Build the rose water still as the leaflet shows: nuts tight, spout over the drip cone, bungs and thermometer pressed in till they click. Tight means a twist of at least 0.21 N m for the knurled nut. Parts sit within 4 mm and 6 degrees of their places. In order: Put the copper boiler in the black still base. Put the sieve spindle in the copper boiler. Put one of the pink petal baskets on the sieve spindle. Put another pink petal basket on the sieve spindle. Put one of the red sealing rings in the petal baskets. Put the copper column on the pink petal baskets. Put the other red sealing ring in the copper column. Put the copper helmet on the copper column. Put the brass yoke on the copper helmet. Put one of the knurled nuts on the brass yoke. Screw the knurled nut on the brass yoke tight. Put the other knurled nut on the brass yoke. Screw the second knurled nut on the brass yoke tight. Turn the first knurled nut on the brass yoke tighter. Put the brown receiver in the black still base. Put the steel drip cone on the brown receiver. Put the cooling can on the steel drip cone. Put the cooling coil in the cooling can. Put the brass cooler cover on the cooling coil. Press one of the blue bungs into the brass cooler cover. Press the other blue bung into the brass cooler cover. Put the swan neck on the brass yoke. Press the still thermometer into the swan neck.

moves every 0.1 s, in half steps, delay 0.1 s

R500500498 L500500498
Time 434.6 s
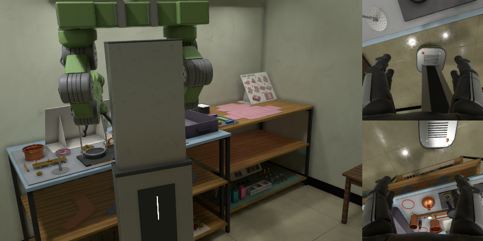C515 R475600648500600500405500468126t518426647i518574647m482574647r482426647e501565581 L396611626500600500594500533126t518574647i518426647m482426647r482574647e406569553

R502500502502502500500
R503500510502504498500
R508514531506512498500
R515536553512522497500
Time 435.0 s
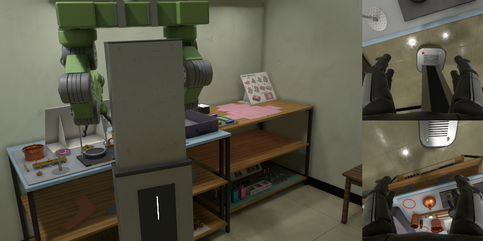C515 R475600649501600501405501470126t518426647i518574647m482574647r482426647e501566581 L396611626500600500594500533126t518574647i518426647m482426647r482574647e406569553

R526558574516530495500e488560533 Le500498500
R533568588520534493500
R538574598524538495500
R540576605526538498500
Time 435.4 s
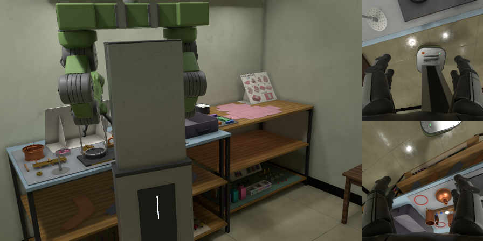C515 R481612665506599512401507491126t518426647i518574647m482574647r482426647e498577588 L396611626500600500594500533126t518574647i518426647m482426647r482574647e406569553

R538578604528538498500
R534574602528538500500e496532532
R534570598530538502500
R538570594530538502500
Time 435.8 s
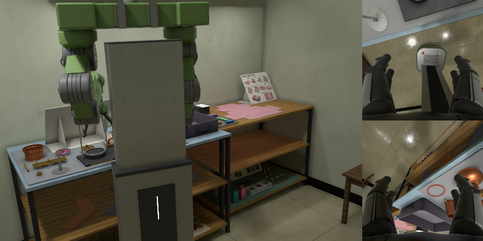C515 R488628688512596526402507520126t518426647i518574647m482574647r482426647e496588598 L396611626500600500594500533126t518574647i518426647m482426647r482574647e406569552

R545574591530538504500
R551576589532538506500
R559570582530538506500
R566562568528536508500
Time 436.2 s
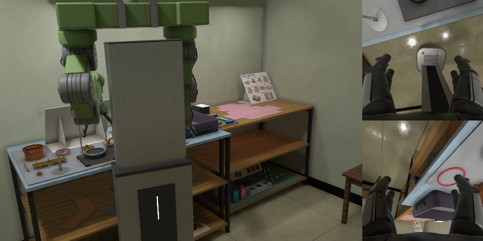C515 R498644707518590539411498546126t518426647i518574647m482574647r482426647e496592605 L396611626500600500594500533126t518574647i518426647m482426647r482574647e406569552

R578544541524532507500
R588524507516528505500
R594500474508522502500
R596484442500518502500
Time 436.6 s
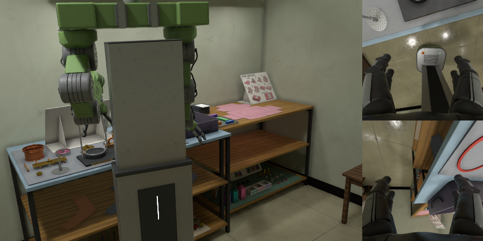C515 R514651715524586546424487564126t518426647i518574647m482574647r482426647e498593609 L396611626500600500594500533126t518574647i518426647m482426647r482574647e406569552

R593470419494512502500
R588464407488506499500
R582458401484502499500
R580452399482502497500
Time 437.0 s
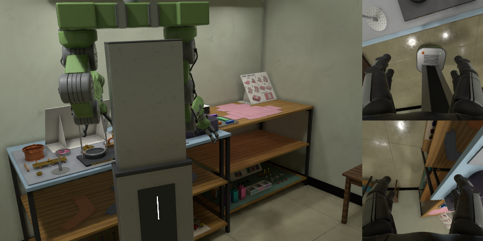C515 R533646698526588540428490569126t518426647i518574647m482574647r482426647e501594599 L396611626500600500594500533126t518574647i518426647m482426647r482574647e406569552

R578450398482502497500
R578452398482502499500
R578452396484504499500 L500498498
R576450394484504499500
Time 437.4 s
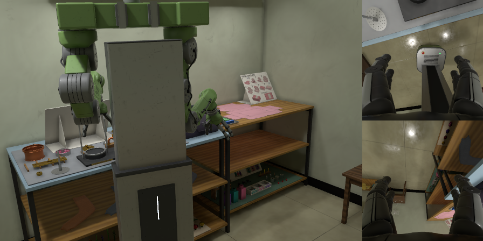C515 R550636677527592529429498570126t518426647i518574647m482574647r482426647e501592591 L396611626500600500594500533126t518574647i518426647m482426647r482574647e406569553

R574448394484506499500
R572446398486508501500
R568444400488510501500
R566442402490512499500
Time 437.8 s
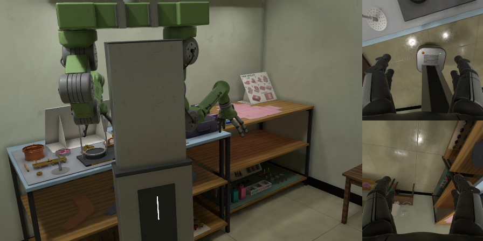C515 R565625656527594521432504573126t518426647i518574647m482574647r482426647e500590588 L396611626500600500594500533126t518574647i518426647m482426647r482574647e406569553

R566436404494518500500
R564426408498524500500
R560420409502530500500e520464507 Le500502500
R555420413506534500500
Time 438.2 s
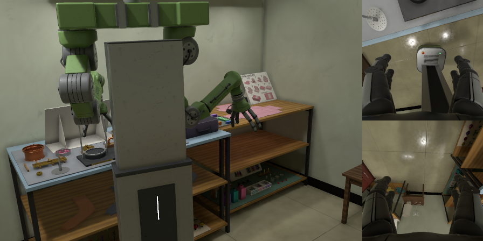C515 R579612637529594515442505582126t518426647i518574647m482574647r482426647e502586589 L396611626500600500594500533126t518574647i518426647m482426647r482574647e406569553

R544430429508532500500
R531448450506524500500
R518466473502514500500
hold
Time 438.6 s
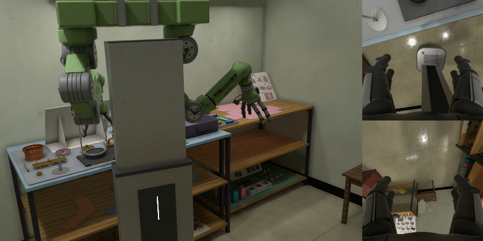C515 R587599624531594514459500591126t518426647i518574647m482574647r482426647e506580590 L396611626500600500594500533126t518574647i518426647m482426647r482574647e406569553

hold
hold
R500492498 L498494500
R500478498e500478500 L498480498e500482500
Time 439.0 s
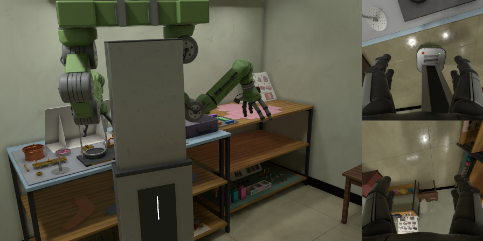C515 R587598624532594513460500592126t518426647i518574647m482574647r482426647e507579590 L396611626500600500594500533126t518574647i518426647m482426647r482574647e406569553

R500466498e498462500 L500466498e500466500
R498462498e498458500 L500460498e500460500
R498470498e500472500 L500470498e500472500
Re502486500 Le500488500
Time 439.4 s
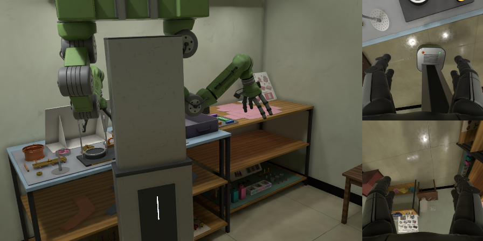C515 R587591624532594513460500592126t518426647i518574647m482574647r482426647e507573590 L396604626500600500594500533126t518574647i518426647m482426647r482574647e406564553

hold
hold
hold
R498496498
R496482498
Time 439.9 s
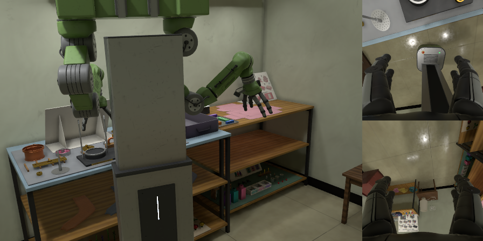C515 R588590624532594513460500592126t518426647i518574647m482574647r482426647e507571590 L396603626500600500594500533126t518574647i518426647m482426647r482574647e406562553

R494464498
R490442497
R486428495
R488436495
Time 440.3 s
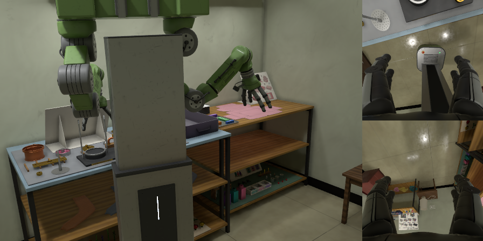C515 R586582624532594513460500592126t518426647i518574647m482574647r482426647e508568591 L396603626500600500594500533126t518574647i518426647m482426647r482574647e406562553

R492454496
R496476496
hold
R500498498
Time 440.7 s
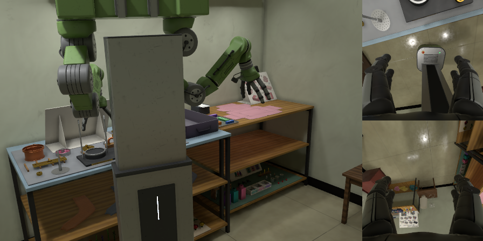C515 R585574623532594513460500592126t518426647i518574647m482574647r482426647e509562591 L396603626500600500594500533126t518574647i518426647m482426647r482574647e406562553

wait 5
R498498498
hold
hold
hold
L498492498
L500484498
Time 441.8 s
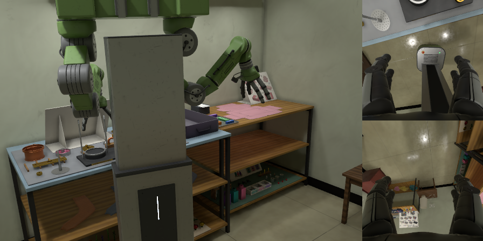C515 R585574623532594513460500592126t518426647i518574647m482574647r482426647e509562591 L396603626500600500594500533126t518574647i518426647m482426647r482574647e406562553

L500486500
hold
hold
hold
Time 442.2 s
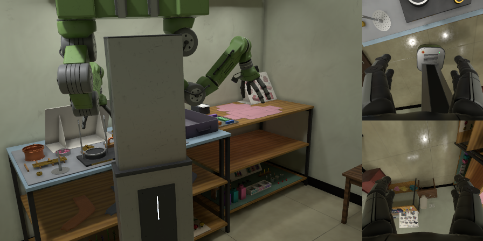C515 R585574623532594513460500592126t518426647i518574647m482574647r482426647e509562591 L396601626500600500594500533126t518574647i518426647m482426647r482574647e405561553

hold
hold
L498500496
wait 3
B504498497
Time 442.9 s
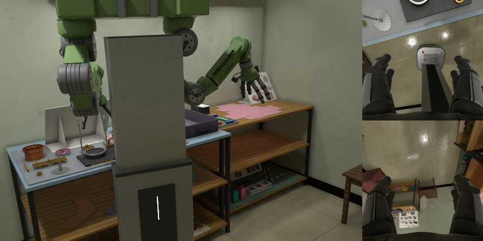C515 R585574623532594513460500592126t518426647i518574647m482574647r482426647e509562591 L396601626500600500594500533126t518574647i518426647m482426647r482574647e406561553

B514494488
B528487476
B539481465
B546477459
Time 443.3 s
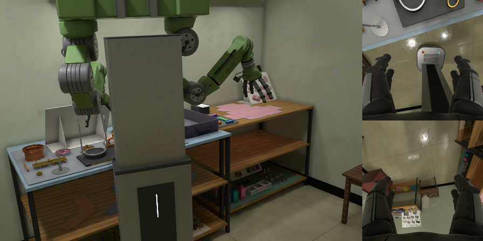C515 R588573623533594513465499594126t518426647i518574647m482574647r482426647e510562595 L400600634500600501596499529126t518574647i518426647m482426647r482574647e406561560

B547476458
R504502504500500502500 B543479463
B531485472
R497496482 B516492485
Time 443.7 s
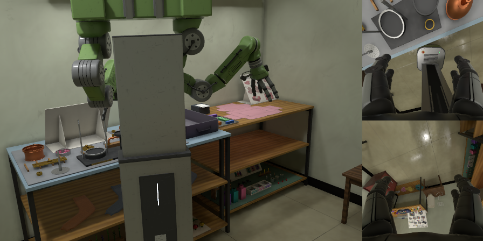C515 R599574633533594508475501597126t518426647i518574647m482574647r482426647e518562609 L413602665500600499598500518126t518574647i518426647m482426647r482574647e411561587

B509496492
B515496489
B528493478
B541489469
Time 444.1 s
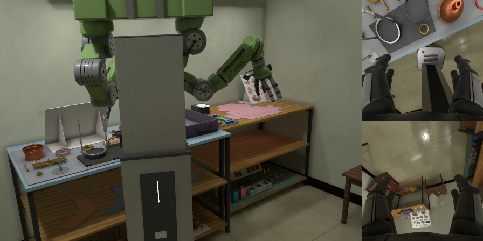C515 R601573628533594508479499598126t518426647i518574647m482574647r482426647e521561614 L417600668500600501599500514126t518574647i518426647m482426647r482574647e413561595

B548487463
B550486463
B545487466
B534490474
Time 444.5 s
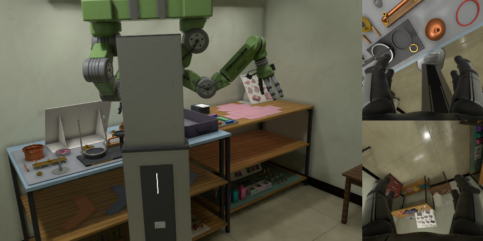C515 R609574640534594503489501599126t518426647i518574647m482574647r482426647e526562627 L429602697500600499600500504126t518574647i518426647m482426647r482574647e416561620

B519494484
hold
hold
hold
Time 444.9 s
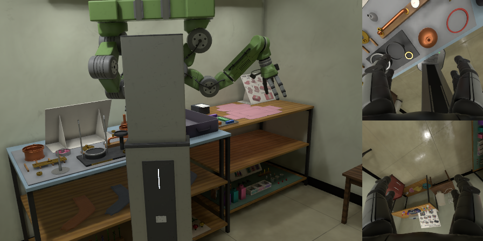C515 R612574638534594503493500600126t518426647i518574647m482574647r482426647e530561634 L435601704500600500600500500126t518574647i518426647m482426647r482574647e420561631

hold
hold
hold
hold
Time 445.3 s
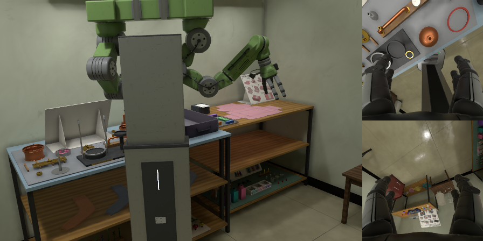C515 R611573638534594503493500600126t518426647i518574647m482574647r482426647e529561633 L434601703500600500600500500126t518574647i518426647m482426647r482574647e420561631

hold
hold
hold
hold
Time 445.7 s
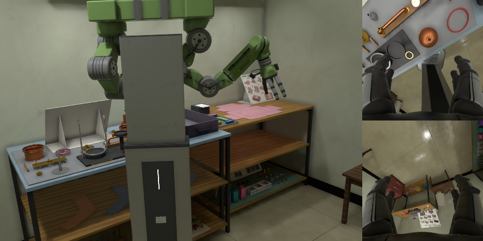C515 R612574639534594503493500600126t518426647i518574647m482574647r482426647e530561634 L435601704500600500600500500126t518574647i518426647m482426647r482574647e420561632

R498508502e500508500 L498508502e500508500
R500522502e500522500 L500524502e500522500
R500538502e500538500 L500540500e500538500
R500550500e500550500 L500550500e500550500
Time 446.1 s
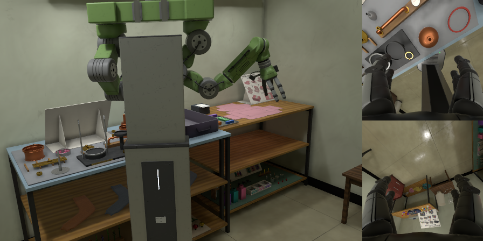C515 R612577639534594503493500600126t518426647i518574647m482574647r482426647e529563634 L435604704500600500600500500126t518574647i518426647m482426647r482574647e420563632

R498556498e498556500 L498554498e500554500
R498554498e498554500 L498554498e500552500
R498548498e500550500 L498550500e500548500
R498546498e500546500 L500546500e500546500
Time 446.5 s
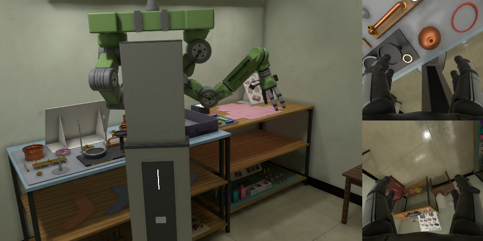C515 R612588639534594503493500600126t518426647i518574647m482574647r482426647e529574634 L435616704500600500600500500126t518574647i518426647m482426647r482574647e420573631

R498540498e500542500 L500540500e500544500
R500530500e504534500 L498530498e502536502
R500514500e504518500 L498514498e502520502
hold
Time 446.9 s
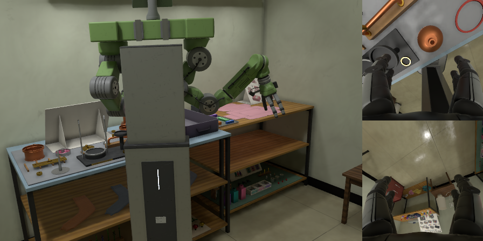C515 R612596639534594503493500600126t518426647i518574647m482574647r482426647e529583634 L435623704500600500600500500126t518574647i518426647m482426647r482574647e420582632

Re500500498 Le502500502
R498500498
hold
L498500502
L497502520504494500500
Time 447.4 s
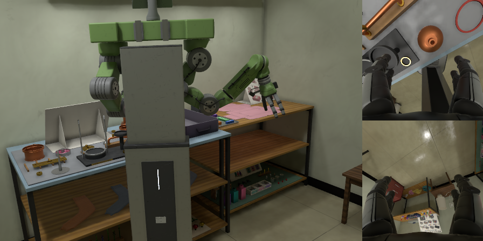C515 R612596639534594503493500600126t518426647i518574647m482574647r482426647e530584634 L435623704500600500600500500126t518574647i518426647m482426647r482574647e420583632

L491504546506488498500
L483512579510478497500
L474518605514468497500
L461520624510458497500
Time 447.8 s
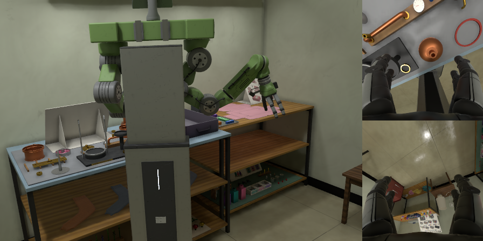C515 R612596639534594503493500600126t518426647i518574647m482574647r482426647e530584634 L432625715501600505599498511126t518574647i518426647m482426647r482574647e421586638

L450522631504454496500
L440524631500452498500
L434526626498450500500
L431526622498452500500
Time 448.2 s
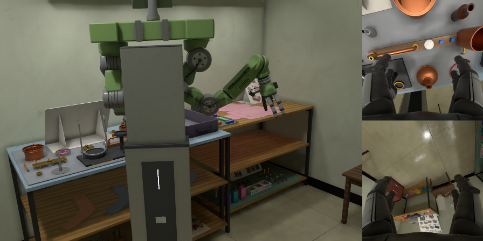C515 R612596639534594503493500600126t518426647i518574647m482574647r482426647e530584634 L422630742501600505590497543126t518574647i518426647m482426647r482574647e421588661

L431526618498456498500
L433528614498460498500
L439528609498464500500
L453524583500472502500
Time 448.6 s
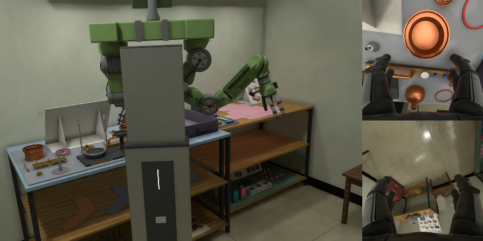C515 R612596639534594503493500600126t518426647i518574647m482574647r482426647e530584634 L408636766501600501573499568126t518574647i518426647m482426647r482574647e416582686

L469514554502482502500
L485508523502490500500
L494500506
hold
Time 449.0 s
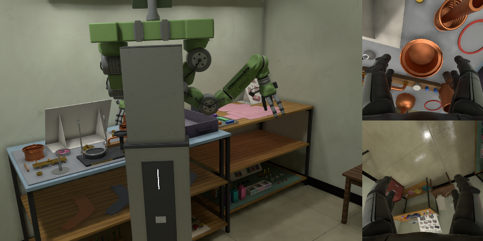C515 R612596639534594503493500600126t518426647i518574647m482574647r482426647e530584634 L403639776501600499565500576126t518574647i518426647m482426647r482574647e412574700

L500498498
hold
hold
hold
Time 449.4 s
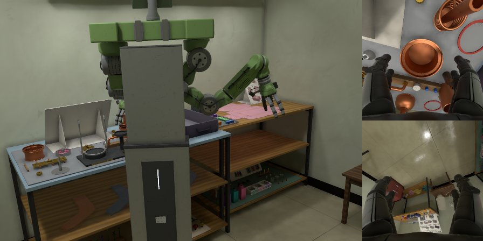C515 R612596639534594503493500600126t518426647i518574647m482574647r482426647e530584634 L403639776501600500565500576126t518574647i518426647m482426647r482574647e412574699

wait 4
L500498498
hold
hold
L501514490
L499530486
